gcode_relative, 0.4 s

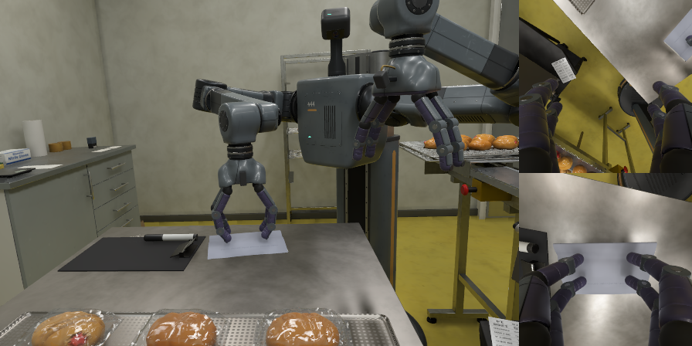R 593 156 882, 0 0 -100, -84 55 0, 69, tips 22 -44 176, 22 44 176, -22 44 176, -22 -44 176. L 445 474 1071, 0 0 -100, 0 -100 0, 151, tips 22 88 176, 22 -88 176, -22 -88 176, -22 88 176. Camera 1078 826 1192, -61 -76 -20, -77 63 -5

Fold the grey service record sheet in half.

T1 G91 G1 X-1.1 Y-1.7 Z-13.9 A-0.1 B0.0 C-0.4 S69.5
